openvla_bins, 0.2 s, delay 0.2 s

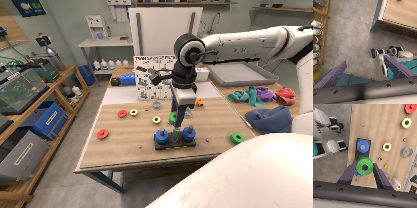R 79 57 434, 1 71 70, -10 -70 71, 55. L -371 248 98, 0 72 69, 88 -33 35, 128. Base. Head -29 44. Camera 1375, 0 -72 -70

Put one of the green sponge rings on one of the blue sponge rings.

122 141 137 128 128 128 89 128 128 128 128 128 128 255 128 128 128 128 128
